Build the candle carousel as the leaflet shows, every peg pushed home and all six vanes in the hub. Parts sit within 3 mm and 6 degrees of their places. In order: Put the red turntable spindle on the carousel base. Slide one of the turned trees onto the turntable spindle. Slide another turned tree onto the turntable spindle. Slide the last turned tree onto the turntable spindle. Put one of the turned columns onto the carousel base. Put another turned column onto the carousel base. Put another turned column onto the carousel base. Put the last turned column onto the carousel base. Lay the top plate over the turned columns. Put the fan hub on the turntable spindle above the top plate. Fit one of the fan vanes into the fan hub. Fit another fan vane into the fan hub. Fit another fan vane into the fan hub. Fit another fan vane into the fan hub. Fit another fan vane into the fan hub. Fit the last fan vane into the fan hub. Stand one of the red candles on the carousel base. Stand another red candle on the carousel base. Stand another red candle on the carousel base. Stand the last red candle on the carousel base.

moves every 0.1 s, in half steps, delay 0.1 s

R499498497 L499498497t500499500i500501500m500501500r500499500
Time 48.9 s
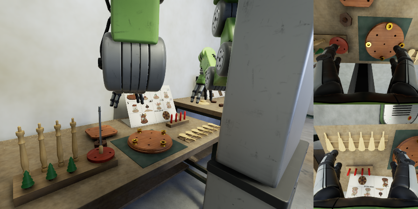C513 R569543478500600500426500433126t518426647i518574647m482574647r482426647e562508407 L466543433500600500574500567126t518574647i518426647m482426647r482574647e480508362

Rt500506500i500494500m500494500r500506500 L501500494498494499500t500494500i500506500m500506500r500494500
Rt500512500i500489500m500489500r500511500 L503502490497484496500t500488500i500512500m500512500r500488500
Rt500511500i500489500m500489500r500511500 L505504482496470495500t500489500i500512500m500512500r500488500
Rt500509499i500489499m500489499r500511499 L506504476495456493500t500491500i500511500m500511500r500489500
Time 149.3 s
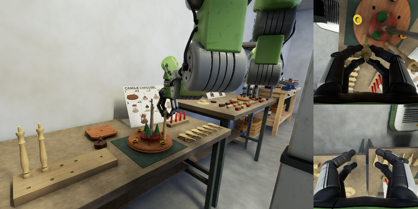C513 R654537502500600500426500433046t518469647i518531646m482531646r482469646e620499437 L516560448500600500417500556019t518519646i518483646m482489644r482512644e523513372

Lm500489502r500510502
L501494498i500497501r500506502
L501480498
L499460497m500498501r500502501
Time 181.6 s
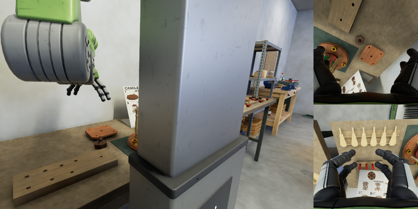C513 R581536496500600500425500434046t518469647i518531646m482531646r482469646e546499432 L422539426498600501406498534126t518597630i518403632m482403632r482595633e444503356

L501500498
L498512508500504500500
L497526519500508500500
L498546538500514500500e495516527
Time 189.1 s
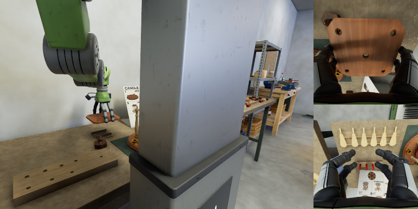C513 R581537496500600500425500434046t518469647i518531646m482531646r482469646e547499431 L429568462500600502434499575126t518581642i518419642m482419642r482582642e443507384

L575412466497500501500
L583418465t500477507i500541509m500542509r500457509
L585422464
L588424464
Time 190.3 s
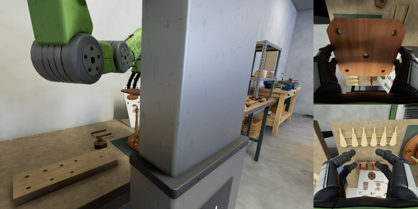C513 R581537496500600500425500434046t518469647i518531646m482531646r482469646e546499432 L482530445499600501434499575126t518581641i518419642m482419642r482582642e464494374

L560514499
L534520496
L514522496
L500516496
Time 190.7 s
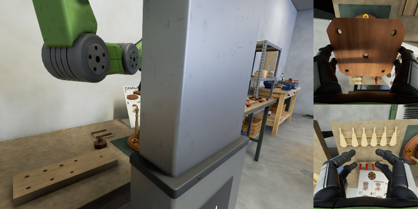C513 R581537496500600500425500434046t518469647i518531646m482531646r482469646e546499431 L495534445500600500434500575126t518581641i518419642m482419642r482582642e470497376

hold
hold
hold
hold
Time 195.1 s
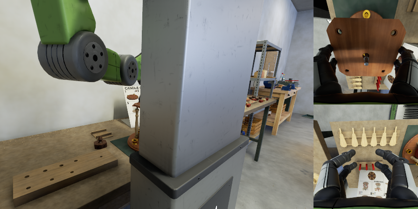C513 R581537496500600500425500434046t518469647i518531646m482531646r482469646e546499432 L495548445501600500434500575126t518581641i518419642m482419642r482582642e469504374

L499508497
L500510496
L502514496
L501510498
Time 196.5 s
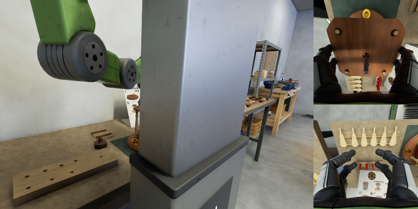C513 R581537496500600500425500434046t518469647i518531646m482531646r482469646e546499432 L495552445501600500434500575126t518581641i518419642m482419642r482582642e469507374

hold
L500498496
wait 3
Lt500484506i500530509m500531509r500469509
L502500496500502500500t500495502i500510504m500510504r500490504
Lt500501500i500499500m500499500r500501500
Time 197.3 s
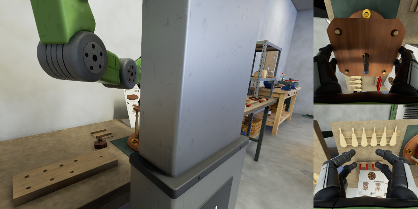C513 R581537496500600500425500434046t518469647i518531646m482531646r482469646e546499432 L495552445501600500434500575126t518582641i518419642m482419642r482582641e469507374

Lt500501499i500498499m500498499r500501499
Lt500501499i500498498m500498498r500501499
Lt500501499i500498498m500498498r500501499
L499498497t500506495i500494495m500495495r500505496
Lt500512490i500487492m500488492r500513491
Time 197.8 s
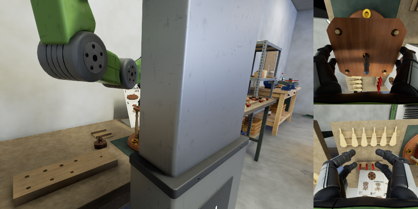C513 R581537496500600500425500434046t518469647i518531646m482531646r482469646e546499432 L495553445501600500435500576126t518585639i518416640m482416640r482586639e469507374

Lt500511491i500487493m500488493r500512492
Lt500507495i500492495m500491495r500507495
L499496497t500502499r500502499
L499488497
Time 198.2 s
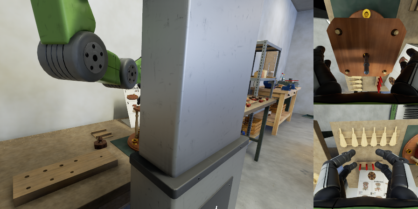C513 R581537496500600500425500434046t518469647i518531646m482531646r482469646e546499432 L495552445501600500435500576126t518597630i518403632m482404633r482596633e469506374

L499478497
L499472497
L499470497i500498499
L499474497
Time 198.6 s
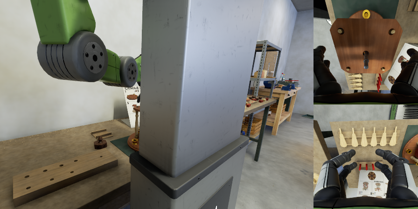C513 R581537496500600500425500434046t518469647i518531646m482531646r482469646e546499432 L495548445501600500435500576126t518597630i518405633m482403632r482597632e469504374

L499478497
hold
hold
hold
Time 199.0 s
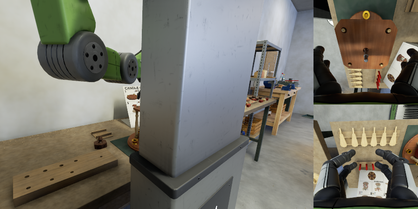C513 R581537496500600500425500434046t518469647i518531646m482531646r482469646e546499432 L495545445501600500435500576126t518597630i518403632m482403632r482597632e469502375

Lt500499502i500501501m500501501r500499501
Lt500494506i500507505m500506505r500493505
Lt500486511i500515510m500514510r500485510
Lt500480513i500520512m500520512r500480512
Lt500483510i500517510m500517510r500483510
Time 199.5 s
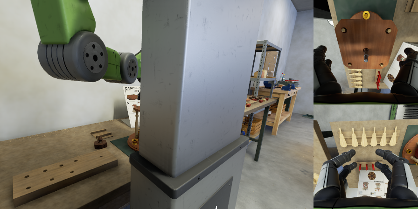C513 R581537496500600500425500434046t518469647i518531646m482531646r482469646e546499432 L495545445501600500435500576126t518591636i518409636m482409636r482591636e469502375

Lt500490506m500511506
hold
hold
Li500501501r500499501
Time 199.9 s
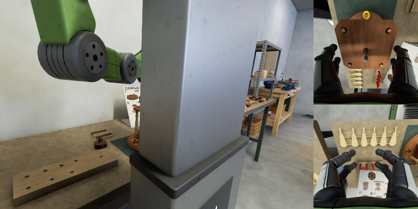C513 R581537496500600500425500434046t518469647i518531646m482531646r482469646e546499432 L495545445501600500435500576126t518574647i518425646m482425646r482575646e469502375

L497496494500502500500t500495500i500507501m500506501r500493501
L488490489500504500500t500489499i500513500m500512500r500487500
L476486482500508500500t500489500i500512500m500512500r500488500
L464482474500514500500t500491499i500510499m500510499r500490499
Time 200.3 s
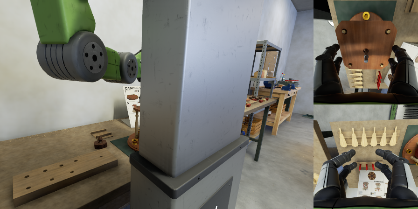C513 R581537496500600500425500434046t518469647i518531646m482531646r482469646e546499432 L494544444501600500436500577115t518566647i518435647m482435647r482565647e468502373

L455482469499518502500t500493500i500511500m500510500r500489500
L447480467499518502500t500494500i500512500m500511500r500488500
L443484467499520502500t500494500i500512500m500512500r500488500
L439492467499520502500t500494500i500512500m500511500r500488500
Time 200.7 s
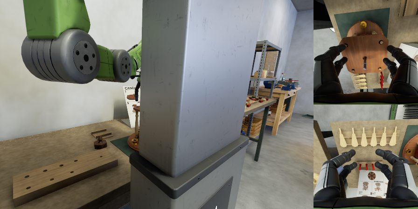C513 R581537496500600500425500434046t518469647i518531646m482531646r482469646e546499432 L486541439501600500444500583095t518557647i518446647m482445647r482554647e464501368

L437506470499516502500t500493500i500511500m500511500r500489500
L435520476t500492500i500505500m500505500r500495500
L436534483499504502500t500491500i500504500m500505500r500496500
L436542488t500491500m500503500
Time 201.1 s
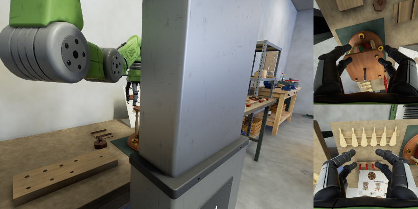C513 R581537496500600500425500434046t518469647i518531646m482531646r482469646e546499432 L471543434500600500454500589073t518548647i518459647m482458647r482541647e458503360

L438546489t500499500i500506500m500506500r500494500
L441548491t500491499i500519497m500520497r500481497
L443550492t500499500i500501500m500501500r500499500
L442550494t500497500i500495500m500496500r500505500
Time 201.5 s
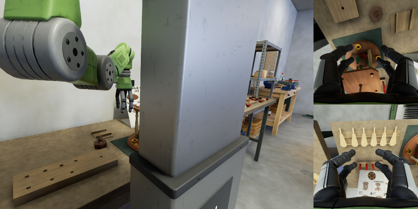C513 R581537496500600500425500434046t518469647i518531646m482531646r482469646e546499432 L459552432500600500455500589054t518539646i518470646m482469646r482530646e454508357

L442550494i500490501r500510501
L443550492
L443550492
L443548492
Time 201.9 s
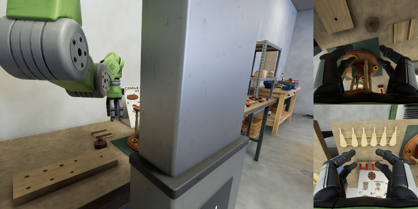C513 R581537496500600500425500434046t518469647i518531646m482531646r482469646e547499432 L447563432500600500454500589062t518539647i518461646m482462646r482539646e451513355

L449546493
L454544493
L462542495
L471538495
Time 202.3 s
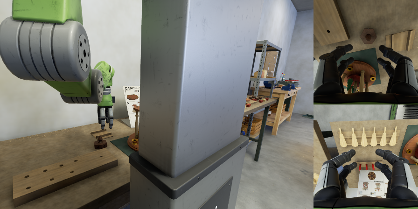C513 R581537496500600500425500434046t518469647i518531646m482531646r482469646e547499432 L437572431500600499454500589062t518539647i518461646m482461646r482539646e449516355

L480534496
L487530495
L493526496
L497520496
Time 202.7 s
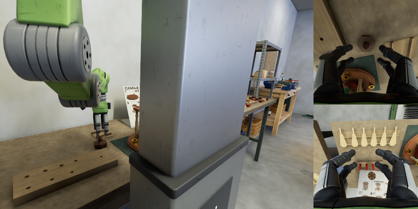C513 R581537496500600500425500434046t518469647i518531646m482531646r482469646e547499432 L433580430500600500454500589062t518539647i518461646m482461646r482539646e447519355

L499512497
L501504498
hold
hold
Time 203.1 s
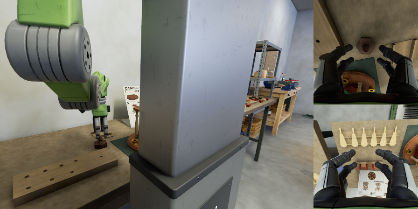C513 R581537496500600500425500434046t518469647i518531646m482531646r482469646e547499432 L432582430499600500454500589062t518539647i518461646m482461646r482539646e447520355

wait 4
L499510497e499516502
L499522497e499520502
L499532497e499516502
L498534499
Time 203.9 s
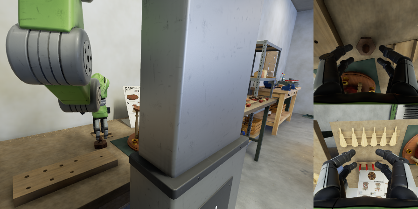C513 R581537496500600500425500434046t518469647i518531646m482531646r482469646e547500432 L432585430499600500454500589062t518539647i518461646m482461646r482539646e447522355

L499542497
L499542497
L499534497
L500526496
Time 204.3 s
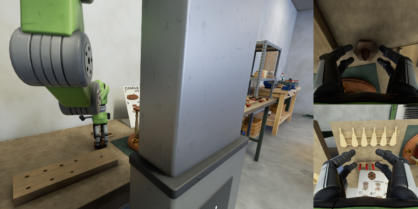C513 R581537496500600500425500434046t518469647i518531646m482531646r482469646e547500432 L432594431499600499454500589062t518539647i518461646m482461646r482539646e447525355

hold
L501504498
hold
hold
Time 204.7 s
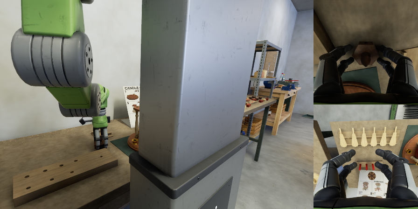C513 R581537496500600500425500434046t518469647i518531646m482531646r482469646e547500432 L432596431499600500454500589062t518539647i518461646m482461646r482539646e447525355

L499498497
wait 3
Lt500494500i500506500m500506500r500494500
Lt500489500i500511500m500511500r500489500
Lt500488500i500512500m500512500r500488500
Lt500498500i500503500m500503500r500497500
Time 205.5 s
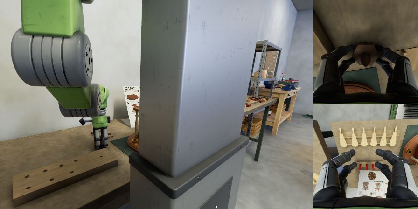C513 R581537496500600500425500434046t518469647i518531646m482531646r482469646e547500432 L432596430499600500454500589045t518530647i518469647m482469647r482531647e447525355

Lt500494498i500509498m500509498r500492498
Lt500489497i500516496m500516496r500484496
Lt500486496i500520494m500520494r500480494
Li500519495r500481495
hold
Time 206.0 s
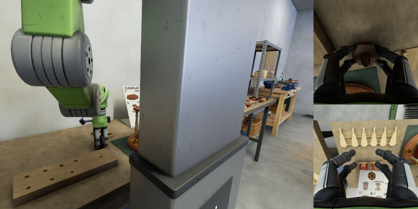C513 R581537496500600500425500434046t518469647i518531646m482531646r482469646e547500432 L432596430499600500454500589042t519529646i518471646m482472646r482529646e447525355

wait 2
L501496498
L501488498
L499478497
L499472497
L500470496
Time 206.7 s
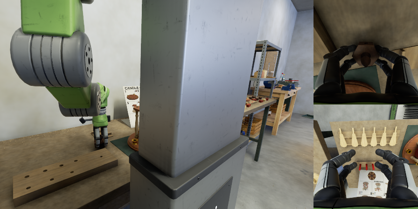C513 R581537496500600500425500434046t518469647i518531646m482531646r482469646e547500432 L432593431499600500454500589042t519528646i518471646m482472646r482529646e447525355

L501474498
L501480498
L499488497
hold
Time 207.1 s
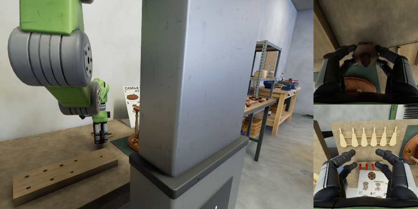C513 R581537496500600500425500434046t518469647i518531646m482531646r482469646e547500432 L432589430499600500454500589042t519528646i518471646m482472646r482529646e447523354

hold
hold
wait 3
L508484502500504500500
L514466508500508500500
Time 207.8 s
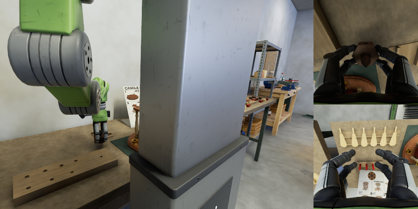C513 R581537496500600500425500434046t518469647i518531646m482531646r482469646e547500432 L432589430499600500455500589042t519528646i518471646m482472646r482529646e447523355

L525442513500514500500
L533424518500520500500
L542410523500526500500
L545406522500526500500
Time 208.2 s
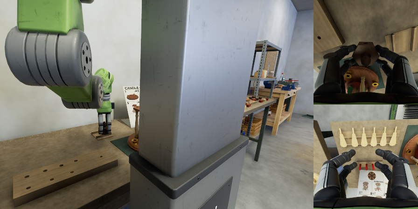C513 R581537496500600500425500434046t518469647i518531646m482531646r482469646e547500432 L438576434499600500465500594041t519528646i518471646m482472646r482529646e448520357

L549406522500528500500
L552406522500528500500
L557408522498526499500
L561410522498524499500
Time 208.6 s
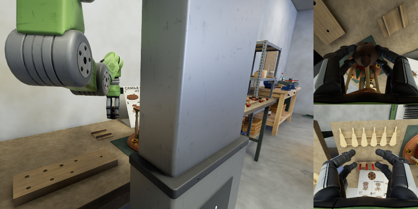C513 R581537496500600500425500434046t518469647i518531646m482531646r482469646e547500432 L450555439499600500486499599041t519528646i518471646m482472646r482529646e452508363

L566414520500524500500
L571418516500526500500
L579428514500528500500
L585436512500528500500
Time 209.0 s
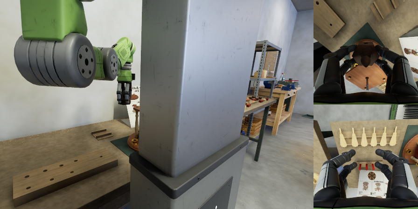C513 R581537496500600500425500434046t518469647i518531646m482531646r482469646e547500432 L465538443499600500505500600041t519528646i518471646m482472646r482529646e457497369

L593448510500528500500
L597458505500526500500
L592470502501522498500
L582480499501520498500
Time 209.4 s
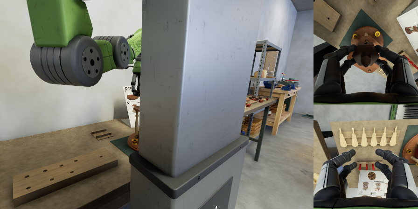C513 R581537496500600500425500434046t518469647i518531646m482531646r482469646e546500432 L484530445498600500523500597041t519528646i518471646m482472646r482529646e465490374

L567494498501516498500
L549504497501512498500
L527516496501508498500
L511518497
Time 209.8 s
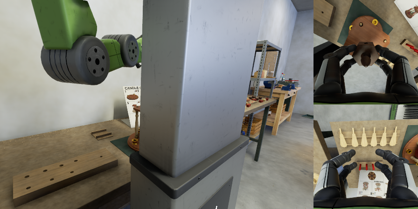C513 R581537496500600500425500434046t518469647i518531646m482531646r482469646e546500432 L495530445499600501532500595041t519528646i518471646m482472646r482529646e470490375

L499514497
hold
hold
hold
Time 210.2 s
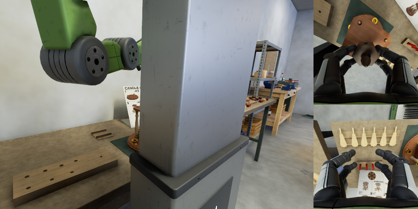C513 R581537496500600500425500434046t518469647i518531646m482531646r482469646e546500432 L495532445499600501532499595041t519528646i518471646m482472646r482529646e470492375

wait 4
L498500495501500503500
L498502495
L498506495
L499510497
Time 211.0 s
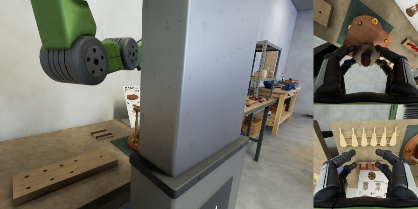C513 R581537496500600500425500434046t518469647i518531646m482531646r482469646e546500432 L494533445498600501532500595041t519528646i518471646m482472646r482529646e470492375

L499510497
L499510497
L500510496
L500510496
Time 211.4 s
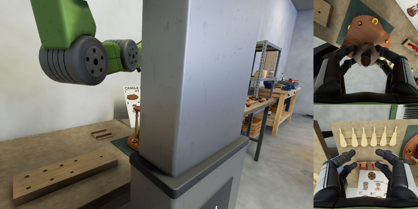C513 R581537496500600500425500434046t518469647i518531646m482531646r482469646e546500432 L494535445498600501532500595041t519528646i518471646m482472646r482529646e470494374

L500508496
L499508497
L499510497
L499510497
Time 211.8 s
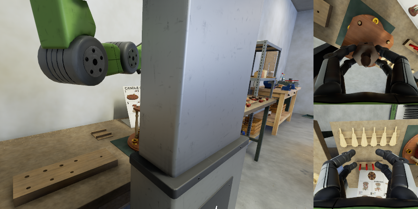C513 R581537496500600500425500434046t518469647i518531646m482531646r482469646e546500432 L494537445498600501532500595041t519528646i518471646m482472646r482529646e470495374

L499510497
L499506497
hold
hold
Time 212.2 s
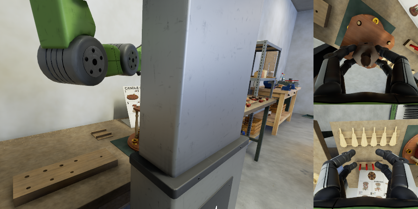C513 R581537496500600500425500434046t518469647i518531646m482531646r482469646e546500432 L494539445498600501532499595041t519528646i518471646m482472646r482529646e470496374

Li501518495m501517496r501482495
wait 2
Lt500494499i500509498m500509498r500491498
L502500496t500501500i500501500m500501500r500500501
Li500499500m500499500r500501500
Lt500501500i500498500m500498500r500501500
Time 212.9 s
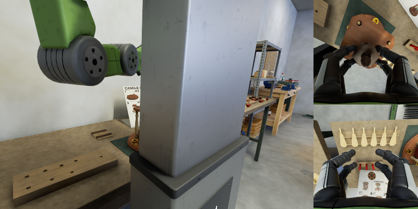C513 R581537496500600500425500434046t518469647i518531646m482531646r482469646e546500432 L495539445498600501532500595044t519530646i518470646m482471646r482530647e470496374

Lt500501500i500498500m500498500r500502499
Lt500503500i500497500m500498500r500503500
Lt500509500i500493500m500491500r500508500
L499498497t500508500m500492500
Li500494500
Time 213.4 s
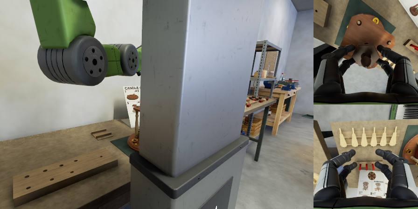C513 R581537496500600500425500434046t518469647i518531646m482531646r482469646e546500432 L495539445498600501532500595057t519537646i518464646m482464646r482536646e470496374

hold
Li500498501m500499501
hold
R492504493 L500488496
R479512489 L500474496
R459526482e476512473 L500454496e503488504
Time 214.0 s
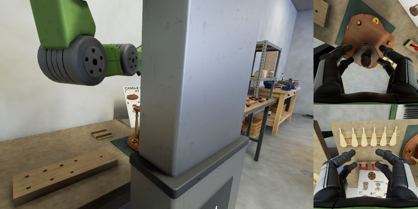C513 R580537495500600500425500434046t518469647i518531646m482531646r482469646e545501431 L495538445498600501532500595063t519539646i518461647m482461647r482538646e470495374

R441538475 L500440496
R426550469 L502432496
R418556467 L502430496
R415558467 L502432496
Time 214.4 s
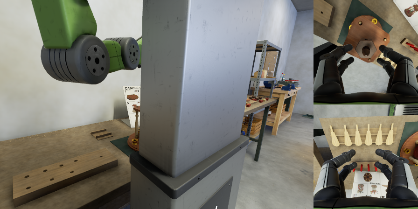C513 R567546491501600500425500434046t518469647i518531646m482531646r482469646e537508422 L495526445498600501532499595063t519539646i518461647m482461647r482538646e470487376

R416558466 L502438496
R416558466 L502452496e502450501
R416558466 L500464496e502460501
R420554468e476530455 L500478496e501478503
